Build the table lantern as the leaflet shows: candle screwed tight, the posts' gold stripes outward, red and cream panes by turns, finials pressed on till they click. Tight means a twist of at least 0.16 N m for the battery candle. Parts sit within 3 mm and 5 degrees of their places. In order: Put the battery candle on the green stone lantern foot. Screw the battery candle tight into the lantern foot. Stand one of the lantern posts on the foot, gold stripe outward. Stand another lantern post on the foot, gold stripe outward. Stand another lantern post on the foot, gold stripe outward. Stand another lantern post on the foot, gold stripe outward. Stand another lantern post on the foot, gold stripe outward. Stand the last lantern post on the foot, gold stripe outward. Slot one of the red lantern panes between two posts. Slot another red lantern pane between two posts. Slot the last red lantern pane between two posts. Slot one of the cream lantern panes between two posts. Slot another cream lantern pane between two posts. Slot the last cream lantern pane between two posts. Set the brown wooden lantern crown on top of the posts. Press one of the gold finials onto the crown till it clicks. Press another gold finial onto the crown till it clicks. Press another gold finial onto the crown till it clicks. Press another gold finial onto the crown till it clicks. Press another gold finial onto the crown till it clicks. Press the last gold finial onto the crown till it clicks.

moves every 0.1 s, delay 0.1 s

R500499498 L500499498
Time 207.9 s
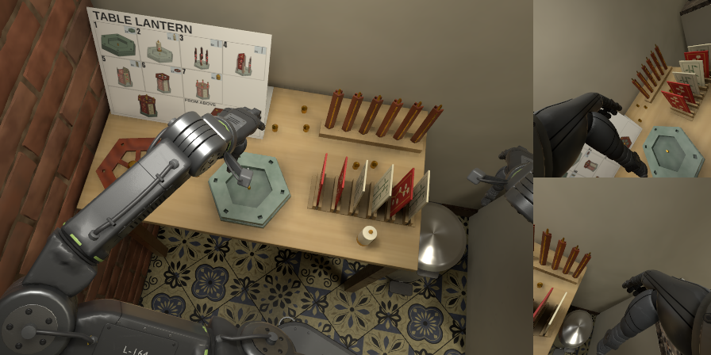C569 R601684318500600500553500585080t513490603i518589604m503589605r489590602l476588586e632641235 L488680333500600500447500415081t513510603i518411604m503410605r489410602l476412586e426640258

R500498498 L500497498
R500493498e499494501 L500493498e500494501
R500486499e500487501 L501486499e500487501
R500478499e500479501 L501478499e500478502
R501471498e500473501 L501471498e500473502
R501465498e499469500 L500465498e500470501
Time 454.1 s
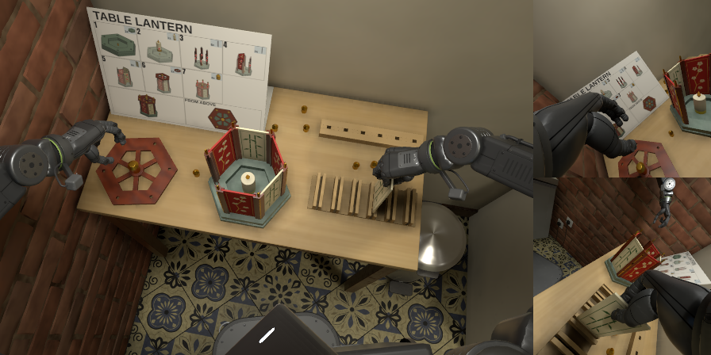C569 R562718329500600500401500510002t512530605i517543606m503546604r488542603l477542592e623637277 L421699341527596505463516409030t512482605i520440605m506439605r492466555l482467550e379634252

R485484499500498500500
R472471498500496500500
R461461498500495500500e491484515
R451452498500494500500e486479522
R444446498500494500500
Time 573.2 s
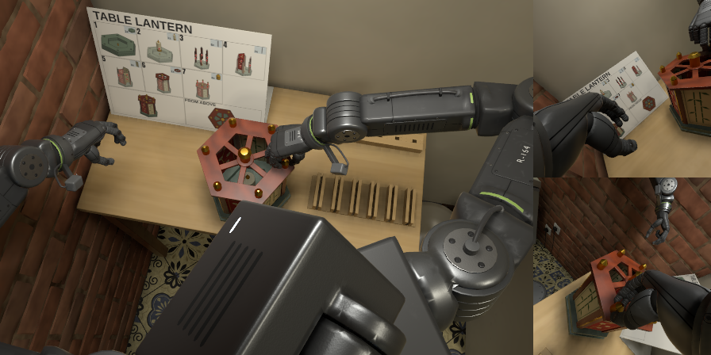C569 R507708337500600500400500504011t512527605i520552606m506551606r492534555l482533550e602644328 L421699341527596505462515409030t513483605i520440606m505440605r492466556l482467550e380640249

Rt500501499i500499499
Rt501505498i500497499m499499499
Rr500500499l501500499
hold
Rm500499499r500500498
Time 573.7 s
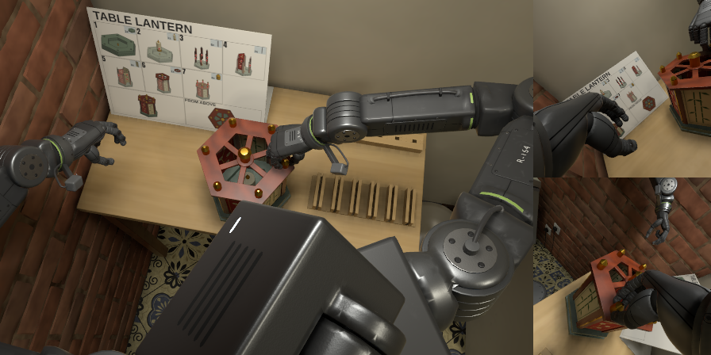C569 R507708337500600500400500504009t512528605i521551606m505550606r492534555l482533549e602644328 L421699341527596505462515409030t513483605i520440606m505440605r492466556l482467550e380640249

hold
hold
R500501499t501509498i498494498m500497499l500500499
R500502499t501513496i498492497m500495498r500500498l500500498
R500503499t501514496i498491497m500494498
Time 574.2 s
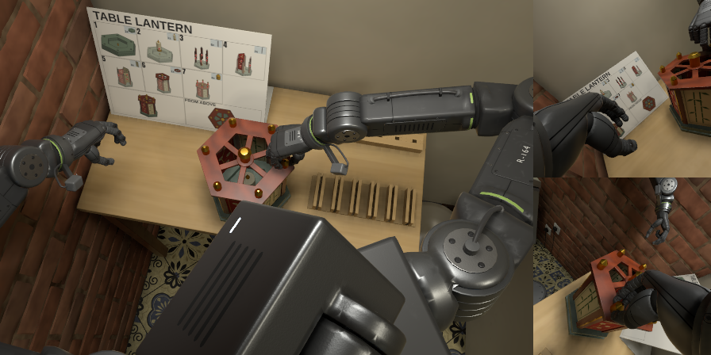C569 R507708337500600500400500504008t512529605i520550606m505549605r492534553l482533548e602645328 L421699341527596505462515409030t513483605i520440606m505440605r492466556l482467550e380640249

R500504499r500500498l500500498
R501505499t502514495r500500498l500500498
R501505499r500500498
Rr500500498l501501498
Rr500500498
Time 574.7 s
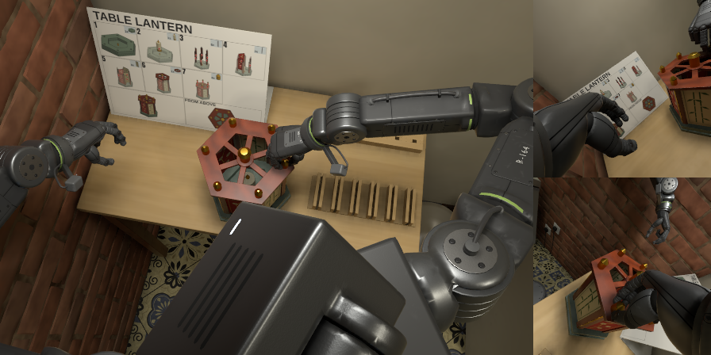C569 R507708336500600500400500504007t512529604i520550606m505548605r492534549l482534545e602645328 L421699341527596505462516409030t513483605i520440606m505440605r492466556l482467550e380640249

R501501499
R501499499r500501498l500500499
R501497499e499495502
R501496499
R500496499
hold
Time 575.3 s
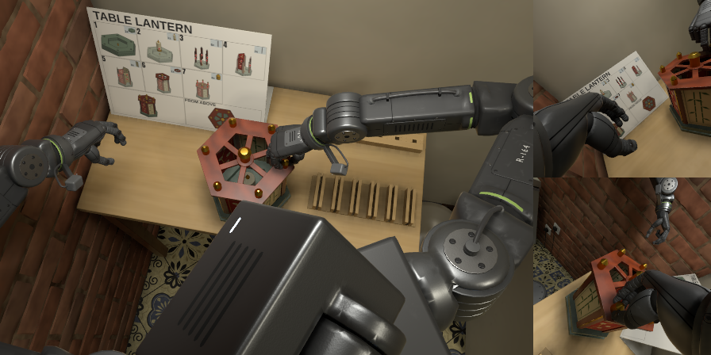C569 R507708337500600500400500504007t512529604i520550606m505549605r492534548l482534544e602644328 L421699341527596505462515409030t513483605i520440606m505440605r492466556l482467550e380640249

hold
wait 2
R501500499
R501501499
hold
Rt502510497i499494498m500496498r500501500
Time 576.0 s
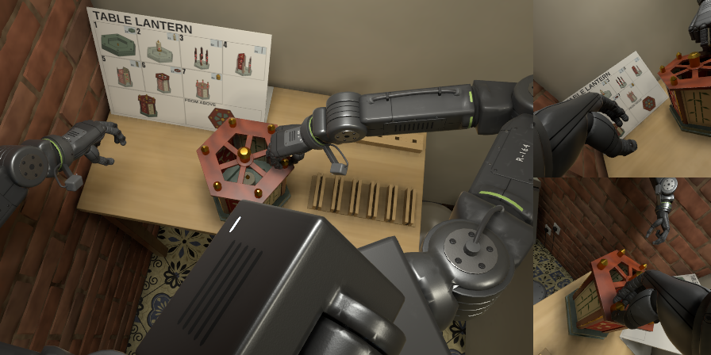C569 R507708337500600500400500504007t512529604i520550606m505549605r492534548l482534544e602644328 L421699341527596505462515409030t513483605i520440606m505440605r492466556l482467550e380640249

Rt501503499i499498499m500499499
Rt500499500i500501500m500501500r500499500
Rt500499500i500501500m500501500r500499500
Rt500499500i500502500m500502500
Rt500498500i500502500m500503500
Rt500495500i500506500m500506500r500500501l500500501
Rt500491500i500509500m500510500l500499503
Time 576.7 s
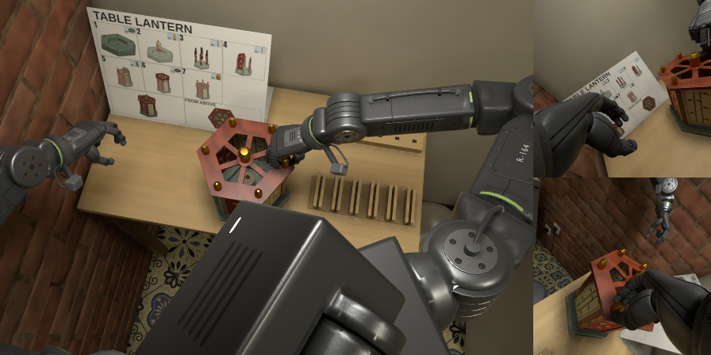C569 R507708337500600500400500504013t512526605i521553606m505552605r492534548l482534544e601644328 L421699341527596505462515409030t513483605i520440606m505440605r492466556l482467550e380640249

Rm500508500r500500504
Rl500499505
Rt501498500i499501500
Rr500500502
hold
